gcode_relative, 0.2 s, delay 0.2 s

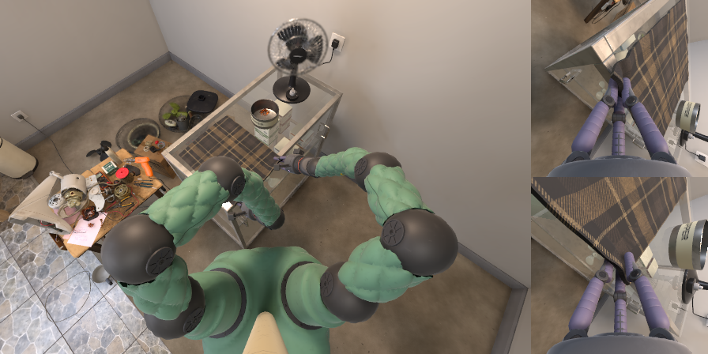R 586 -103 9, 55 54 -64, 45 45 77, 18. L 400 81 9, 54 54 -64, 45 45 77, 6. Camera 38 -6 924, 46 -3 -89, -7 -100 0

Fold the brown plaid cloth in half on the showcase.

T1 G91 G1 X-0.4 Y0.1 Z-0.5 A0.0 B0.0 C0.0 S6.7
T2 G91 G1 X0.0 Y0.0 Z0.0 A0.0 B0.0 C0.0 S5.0
